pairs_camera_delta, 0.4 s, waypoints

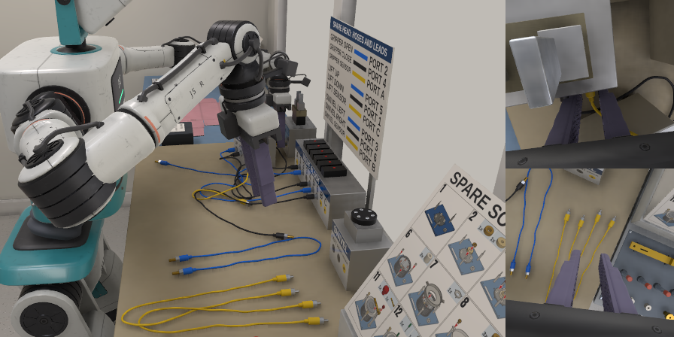R 19 41 829, 18 85 49, 39 40 -83, 27. L 88 -84 1592, 2 95 32, 16 31 -94, 23. Base. Camera 1497, 1 -90 -43

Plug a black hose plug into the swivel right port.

R: position x=+21 y=+26 z=+148 rotation rx=-0.2 ry=+13.8 rz=+10.1 | L: position x=-11 y=-140 z=-67 | base forward=+0 left=+0 turn_left=+0.0
